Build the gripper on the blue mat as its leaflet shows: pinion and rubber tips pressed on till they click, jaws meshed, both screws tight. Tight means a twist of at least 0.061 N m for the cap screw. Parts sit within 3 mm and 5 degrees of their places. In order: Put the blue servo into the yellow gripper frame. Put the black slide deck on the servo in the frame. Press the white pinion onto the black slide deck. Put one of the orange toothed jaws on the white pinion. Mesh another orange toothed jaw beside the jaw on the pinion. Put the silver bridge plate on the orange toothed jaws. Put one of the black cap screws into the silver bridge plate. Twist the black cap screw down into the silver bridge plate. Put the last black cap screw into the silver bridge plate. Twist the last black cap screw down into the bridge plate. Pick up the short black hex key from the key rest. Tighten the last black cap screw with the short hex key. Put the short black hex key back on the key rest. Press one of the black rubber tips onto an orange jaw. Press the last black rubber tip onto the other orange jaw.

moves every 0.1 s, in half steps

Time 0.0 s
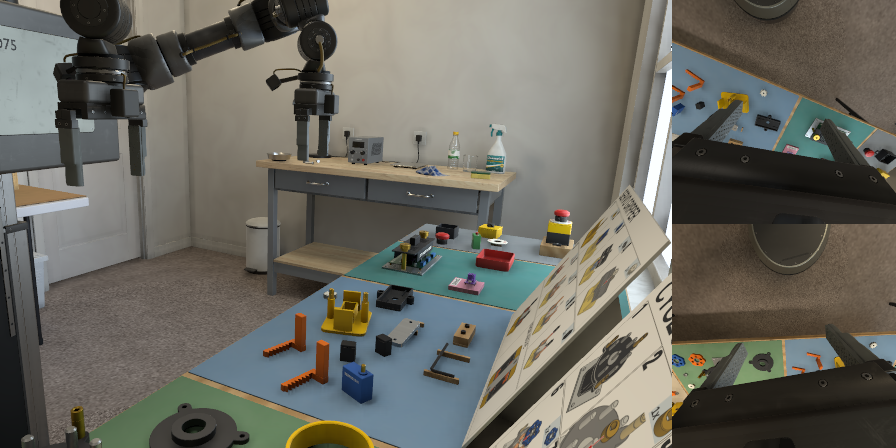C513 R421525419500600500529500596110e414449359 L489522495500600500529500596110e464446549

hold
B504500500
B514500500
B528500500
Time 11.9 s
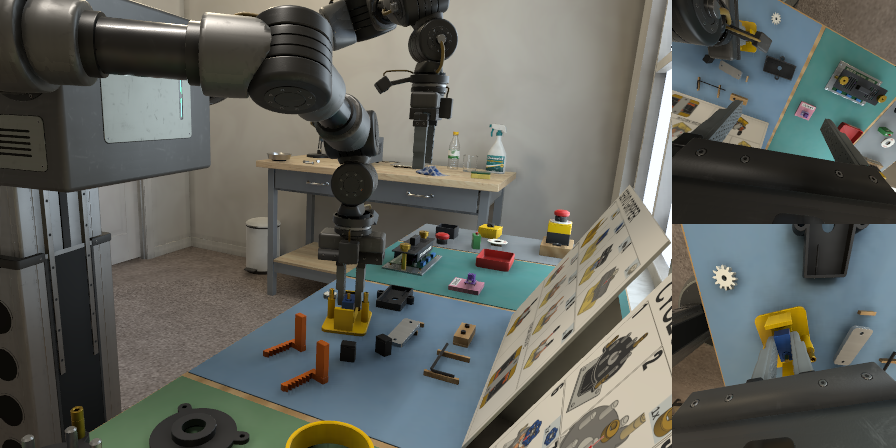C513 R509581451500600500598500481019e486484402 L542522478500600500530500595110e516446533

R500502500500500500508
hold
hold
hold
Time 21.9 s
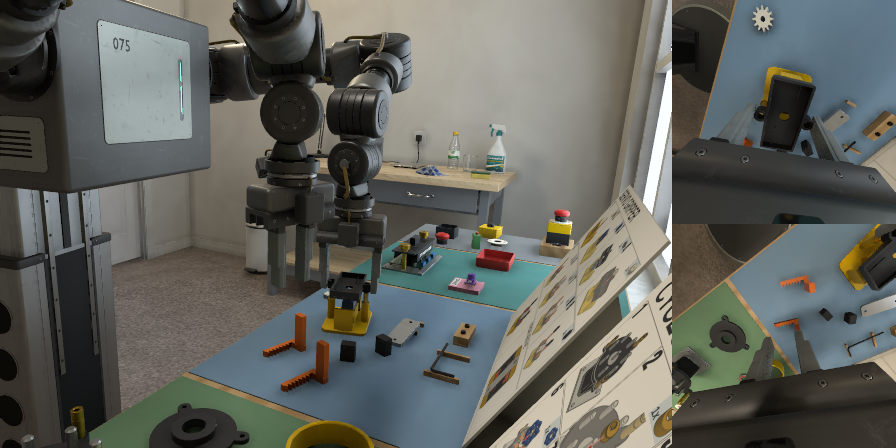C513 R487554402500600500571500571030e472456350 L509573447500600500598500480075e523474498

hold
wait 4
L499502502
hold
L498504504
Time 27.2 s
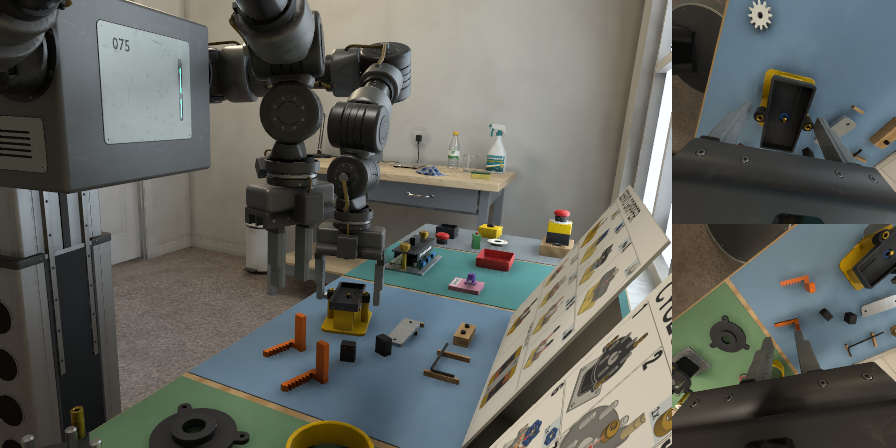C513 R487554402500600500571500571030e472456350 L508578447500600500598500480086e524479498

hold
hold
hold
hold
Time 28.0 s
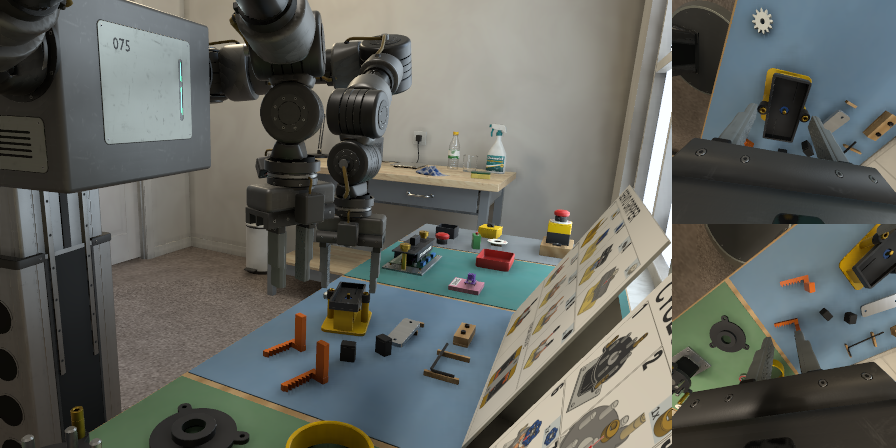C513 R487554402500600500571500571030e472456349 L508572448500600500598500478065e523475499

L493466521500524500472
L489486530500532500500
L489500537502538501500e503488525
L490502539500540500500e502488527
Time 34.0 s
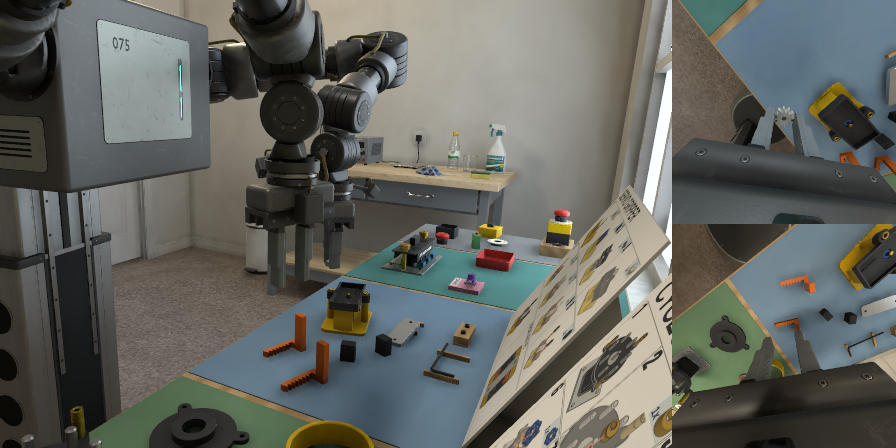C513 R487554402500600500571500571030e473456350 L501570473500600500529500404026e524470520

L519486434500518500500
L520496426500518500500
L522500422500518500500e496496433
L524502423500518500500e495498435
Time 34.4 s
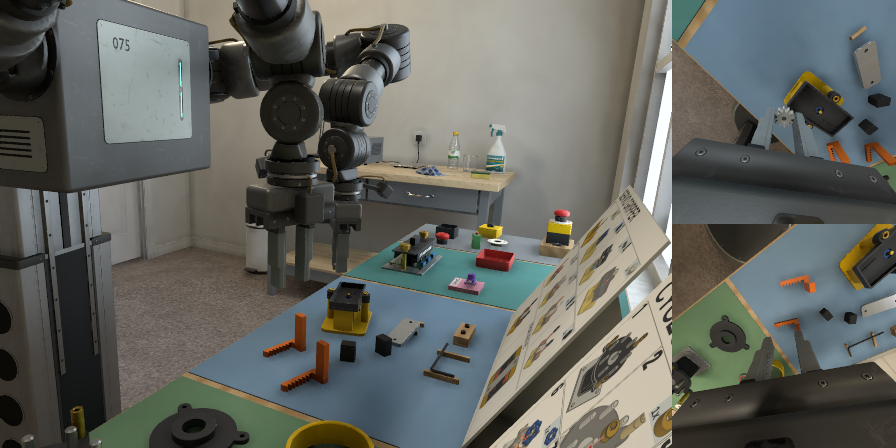C513 R487554402500600500571500571030e473456350 L505569460500600501517501401026e524468508

L524504428498518499500e492500440
L521510435498516499500
L513516460
L506518481
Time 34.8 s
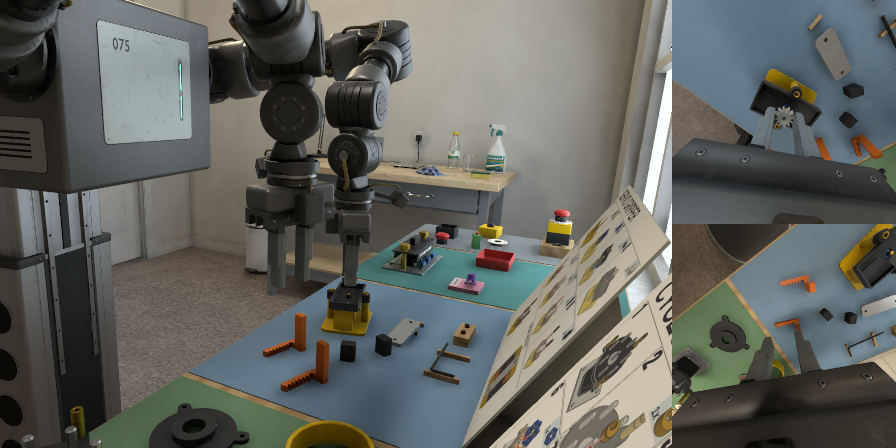C513 R487554401500600500571500571030e472456350 L509570448500600500507500400026e523469498

L500518496
L498512499
L498508499
L500504500
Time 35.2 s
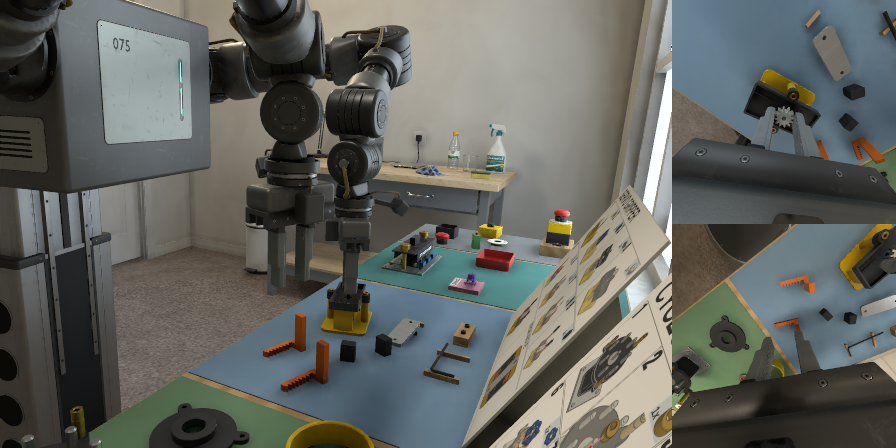C513 R487554402500600500571500571030e472456350 L509573447500600500507500400026e523472497

hold
hold
hold
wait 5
L497502503
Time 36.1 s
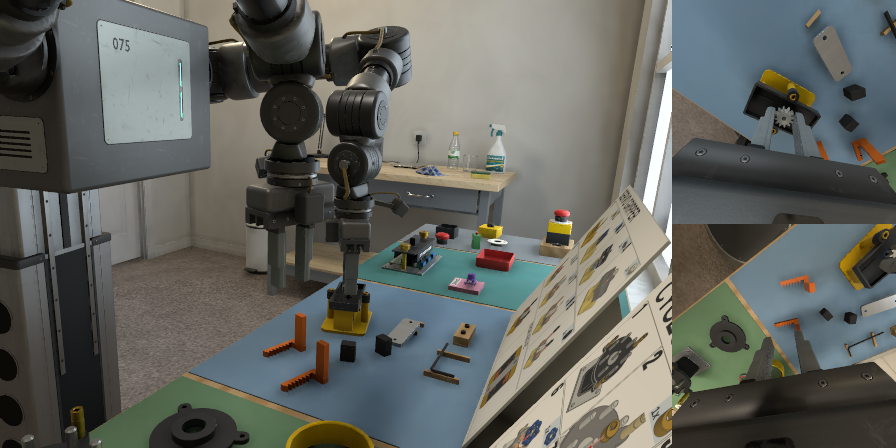C513 R487554402500600500571500571030e472456350 L509573447500600500507500400026e523472497

L496506505
L496508505
L498508504
hold
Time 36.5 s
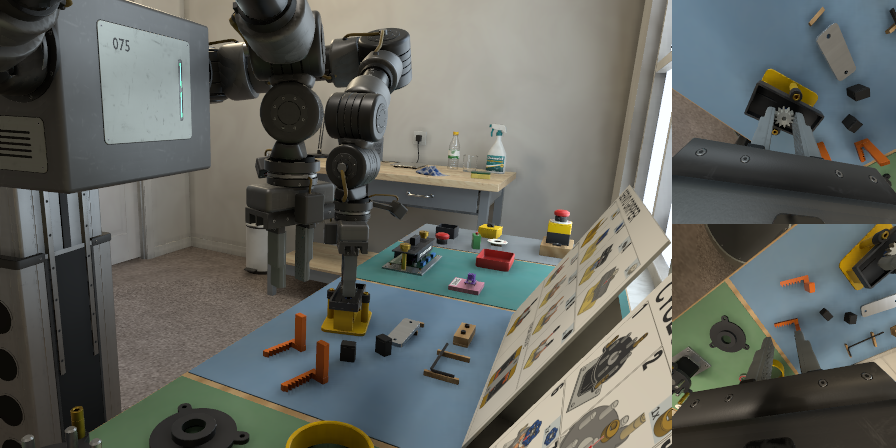C513 R487554402500600500571500571030e472456350 L508575448500600500507500400026e523473497

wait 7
L501500498
hold
hold
hold
hold
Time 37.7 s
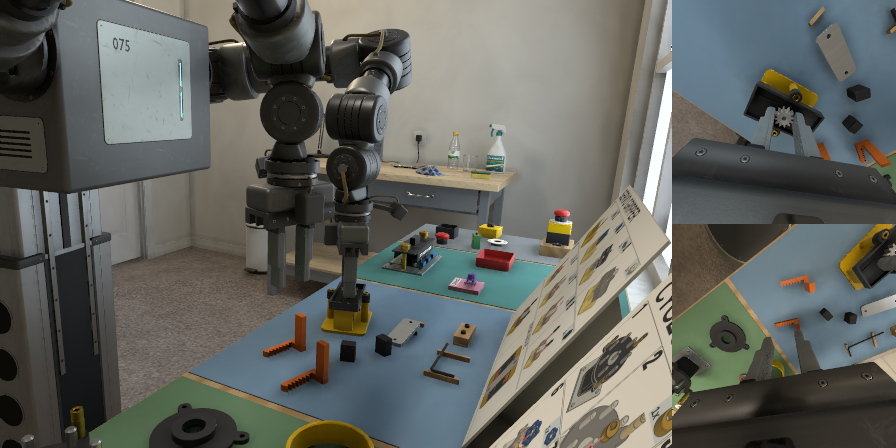C513 R487554402500600500571500571030e472456350 L508575448500600500507500400026e523473497

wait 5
L501502498
hold
L501502498
L500504500
L498506499
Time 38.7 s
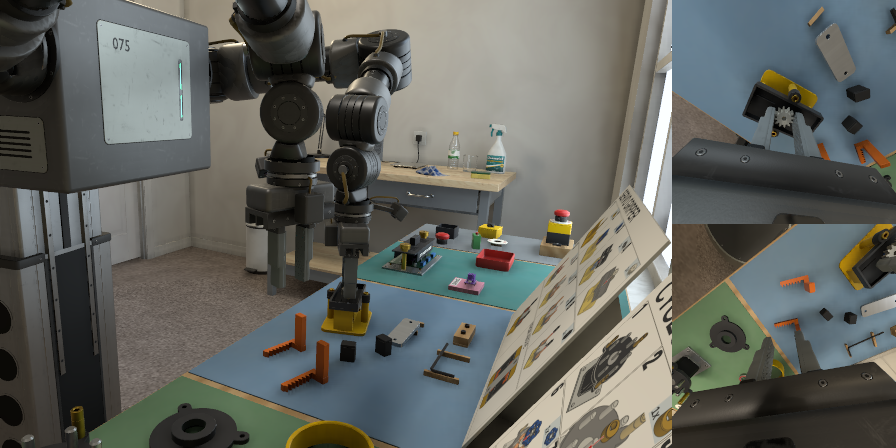C513 R487554402500600500571500571030e472456350 L508575447500600500507500400026e523473497

hold
hold
hold
hold
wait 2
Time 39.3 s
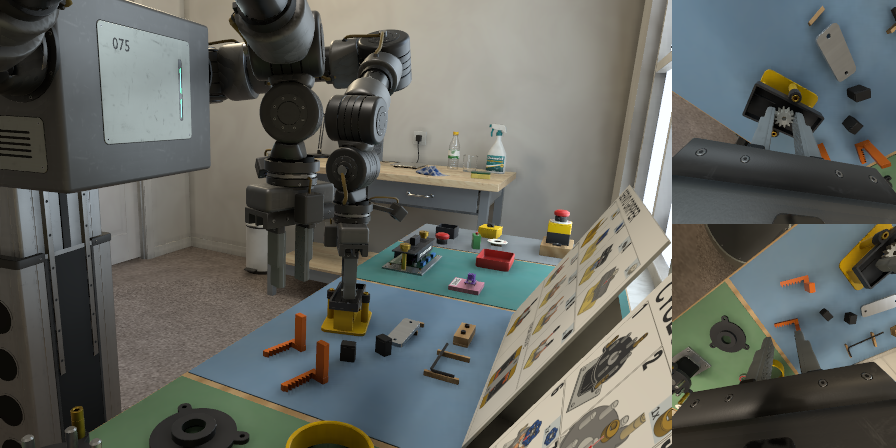C513 R487554402500600500571500571030e473456350 L508576447500600500507500400026e523474497

L500504500
hold
hold
L497500501
L497502501
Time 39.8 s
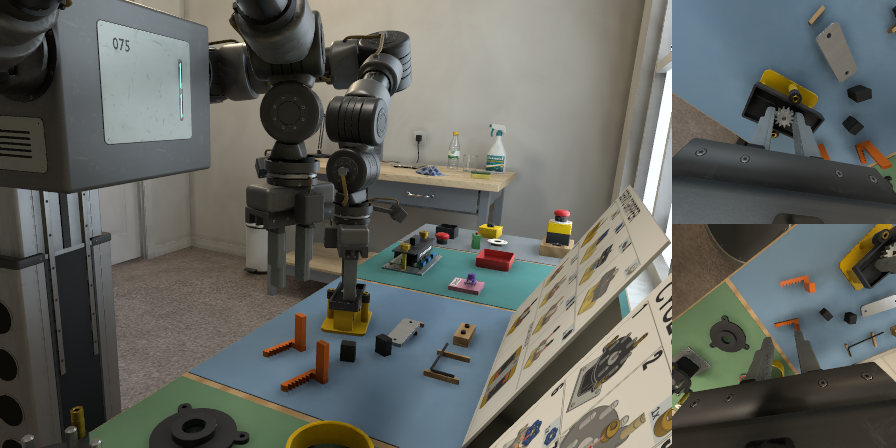C513 R487554402500600500571500571030e472456350 L508576447500600500507500400026e523474497

L499504502
L500504500
hold
hold
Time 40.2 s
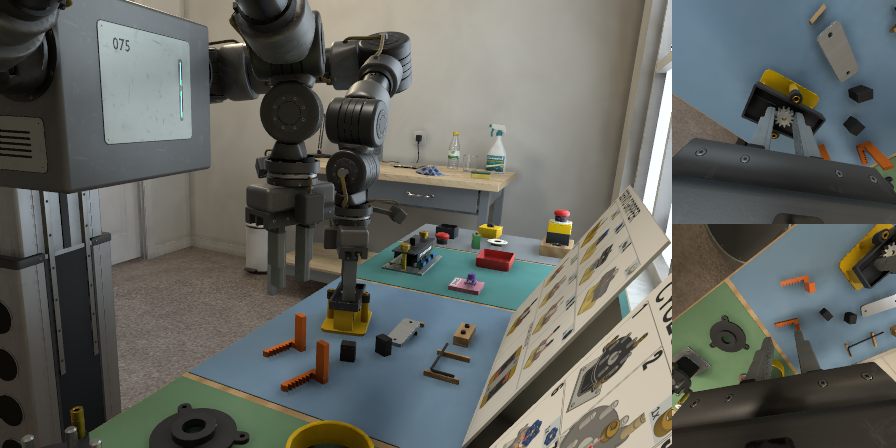C513 R487554402500600500571500571030e472456350 L508576447500600500507500400026e523474497

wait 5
L500504500
hold
L500506500
L500508500
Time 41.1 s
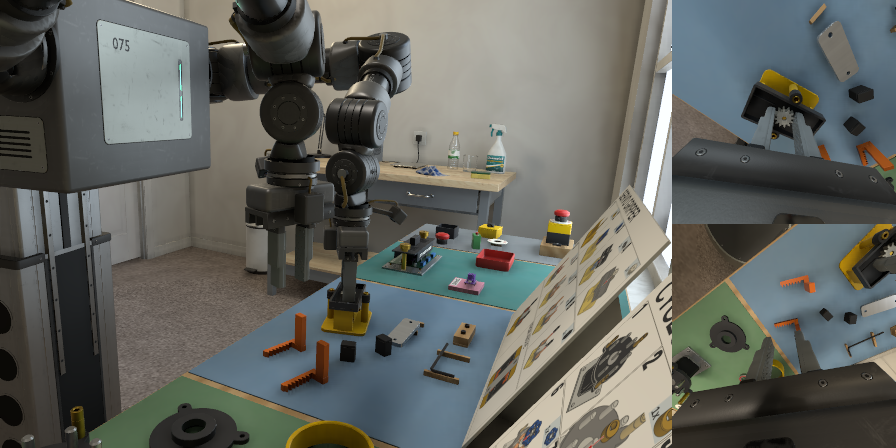C513 R487554402500600500571500571030e472456350 L508577447500600500507500400026e523475497

L500508500
L500510500
L500512500
L500514500
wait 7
L500510500
L500506500
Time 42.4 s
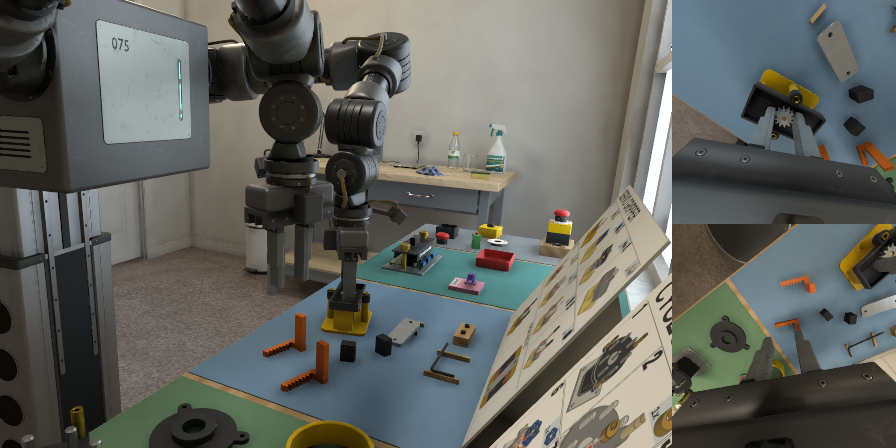C513 R487554402500600500571500571030e473456350 L508577447501600500507500400026e523475497

L502502501
L502500501
L500498500
hold
L500496500
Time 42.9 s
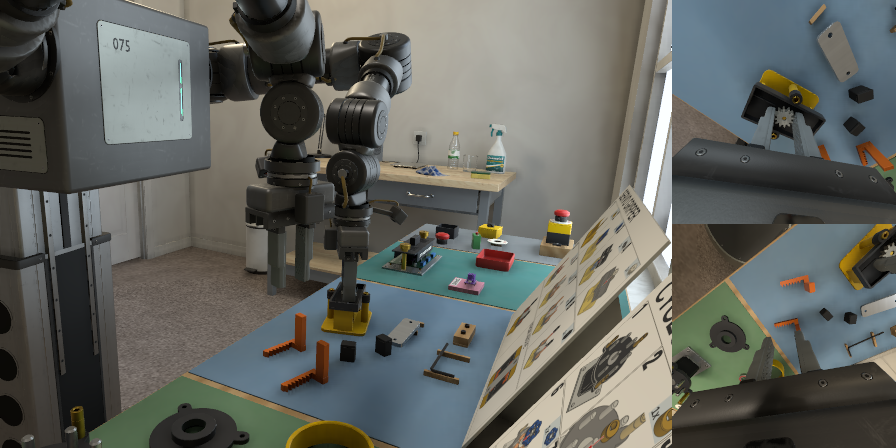C513 R487554402500600500571500571030e472456349 L508577447500600500507500400026e523475497

hold
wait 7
L500500500
L500502500
L500504500
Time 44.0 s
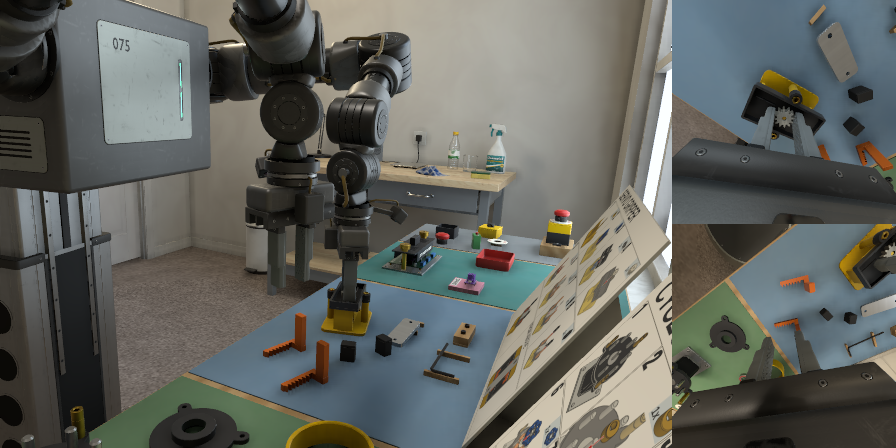C513 R487554402500600500571500571030e472456350 L508577447500600500507500400026e523475497

L500506500
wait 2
L500504500500502500515
L500504500500502500508
hold
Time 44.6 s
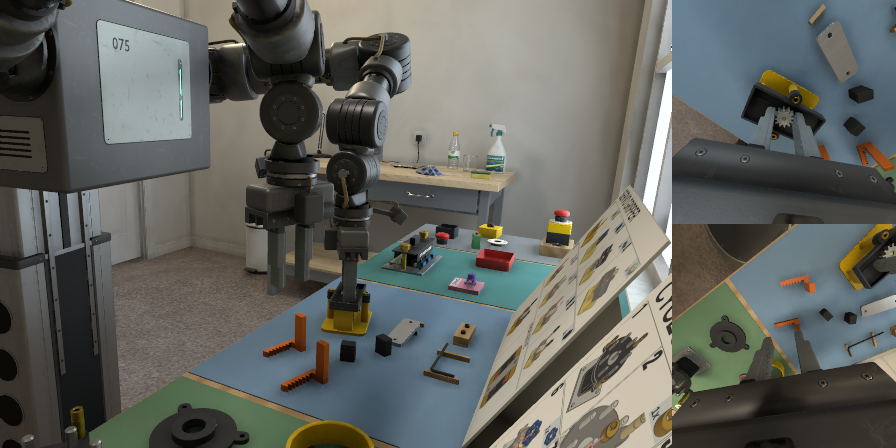C513 R487554402500600500571500571030e472456350 L508577447500600500506500400028e523475497

hold
hold
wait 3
R507510499500500500497 L500482500
R517520496500500500497 L500460500500498500512
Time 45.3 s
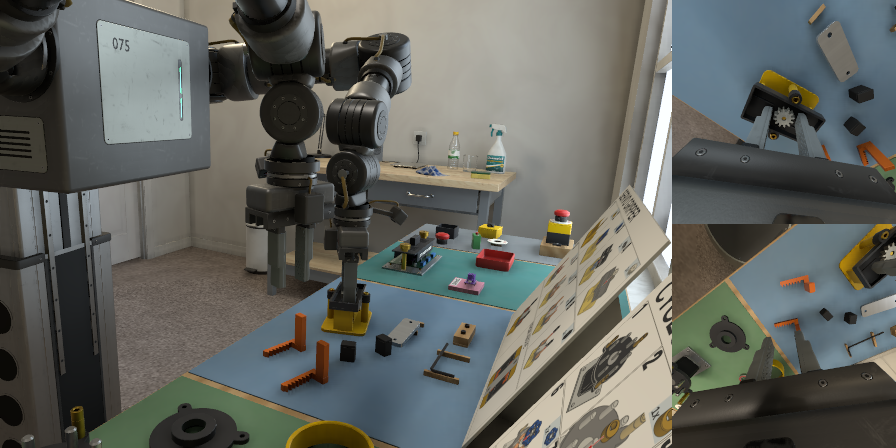C513 R487554402500600500571500571030e473457350 L508576447500600500506500400034e523474497

R527534492 L505434504500496500500
R532542490 L511428511500490500500e496440524
R535548489 L526442531500480500500
R537548489500498500500 L542466546500468500500
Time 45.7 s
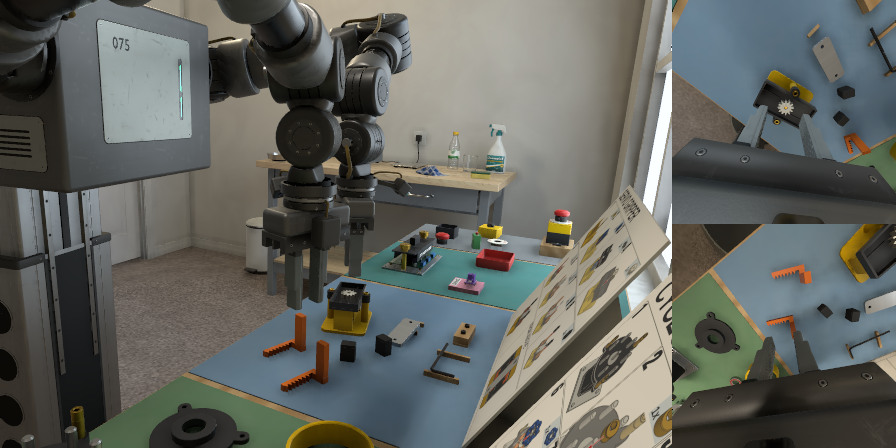C513 R493562400500600500571500571027e475463350 L510564450501600500513500401046e523464502

R532552490 L553480555499460502500
R527552492 L556484554499458502500
R516556494 L555484551500460500500
R508556497 L552484552502460501500
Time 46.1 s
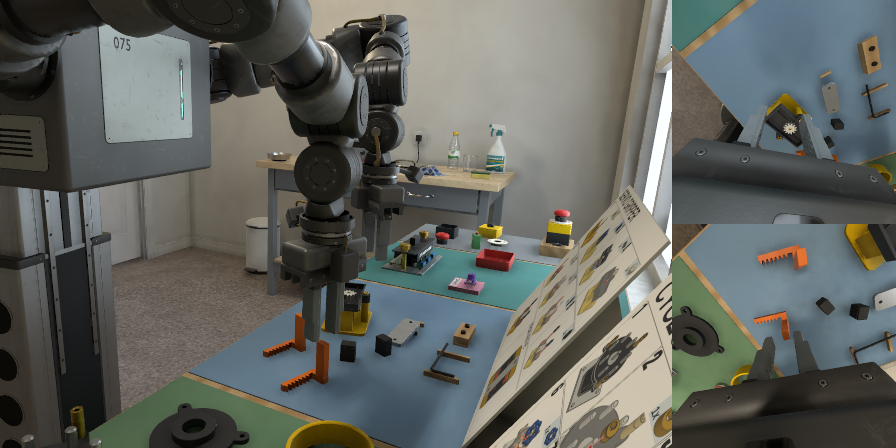C513 R499572398499600500570501571027e477471351 L521560460500600499539499408046e523463515

R501546498 L553484555502460501500
R500530500 L556486558500458500500e495490554
R499516502 L556488558500458500500
R498510504 L557484556501458498500
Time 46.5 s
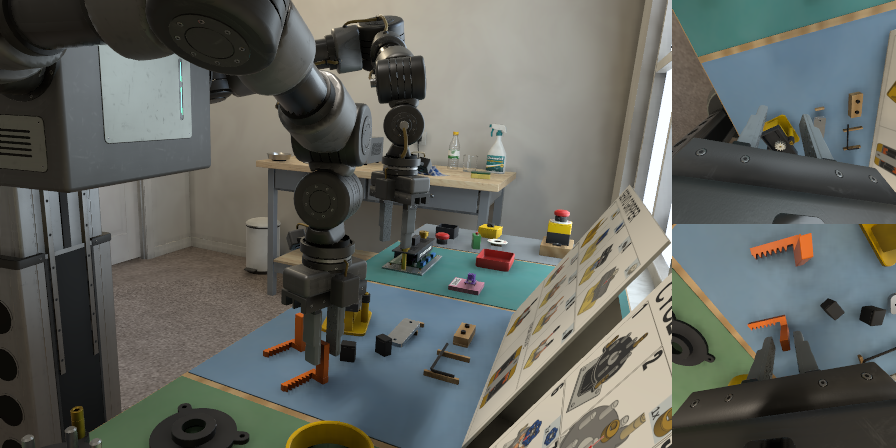C513 R499579398500600500570500571027e477476352 L531558471500600500562500422046e523462525

R499506502 L555482555501460498500
R499504502 L552482552500462500500
R500502500 L541488543500470500500
L525492528500480500500
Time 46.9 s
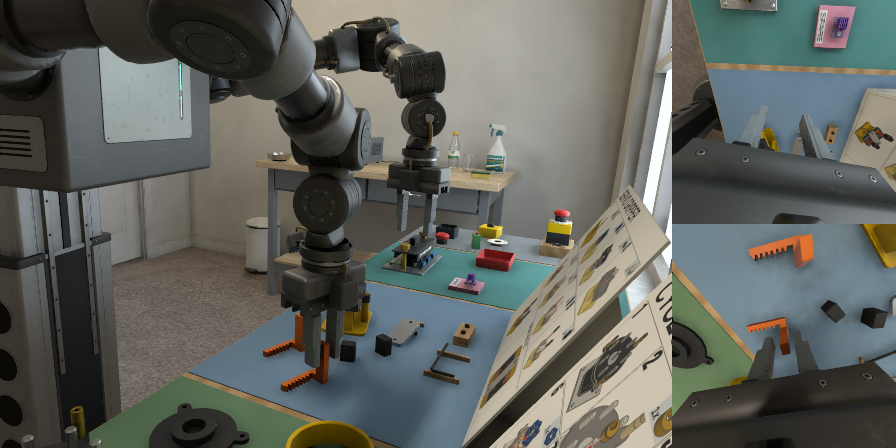C513 R499580398500600500570500571027e478477352 L541554481500600500580500440046e521461533

L513496516500488500500
L509498510500492500500
L504498506
L502500505503498499500
